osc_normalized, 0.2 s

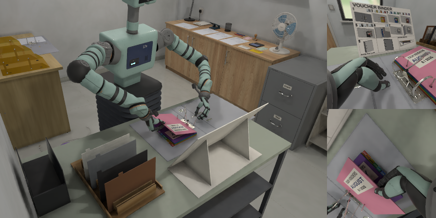R 440 -147 866, 17 94 -31, -5 -31 -95, 0, tips 12 32 104, 16 44 105, 4 44 105. L 490 79 836, -11 -70 -71, -99 16 0, 13, tips 13 -26 105, 18 -52 105, 4 -53 105. Base. Camera 1146 -902 1601, -58 62 -53, 72 70 3

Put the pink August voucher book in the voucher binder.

[0.003, -0.006, -0.052, -0.210, 0.030, 0.101, 0.94, -0.001, -0.019, 0.002, 0.000, 0.016, 0.002, 0.000, 0.019, 0.002, 0.000, 0.000, 0.000, 0.000, 0.000, 0.000, 0.65, 0.000, 0.000, 0.000, 0.000, 0.000, 0.000, 0.000, 0.000, 0.000, 0.000, 0.000, 0.000]
